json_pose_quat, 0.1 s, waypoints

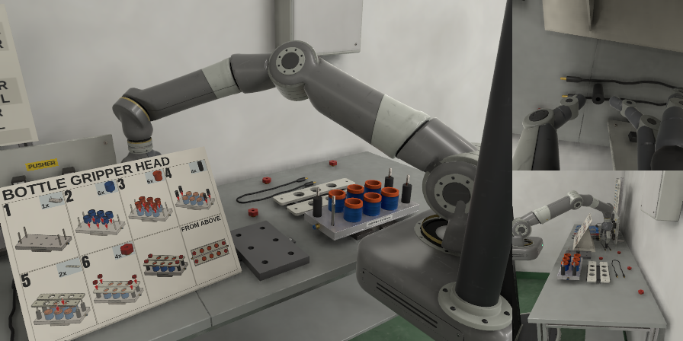R 671 398 70, 5 1 -100, -9 100 0, 42, tips 0 -34 176, 30 123 159, 0 31 178, -30 124 157. Base. Camera -268 625 524, 80 -48 -36, -53 -85 -4
{"arm": {"position": [0.671, 0.398, 0.070], "rotation": [0.025, -0.044, 0.999, 0.001], "gripper": 0.042, "thumb": [0.000, -0.034, 0.176], "index": [0.030, 0.123, 0.159], "middle": [0.000, 0.031, 0.178], "ring": [-0.030, 0.124, 0.157]}, "base": [0.000, 0.000, 0.000]}

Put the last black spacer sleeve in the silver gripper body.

{"arm": {"position": [0.671, 0.398, 0.052], "rotation": [0.028, -0.041, 0.999, -0.001], "gripper": 0.041, "thumb": [0.000, -0.033, 0.176], "index": [0.030, 0.125, 0.157]}}
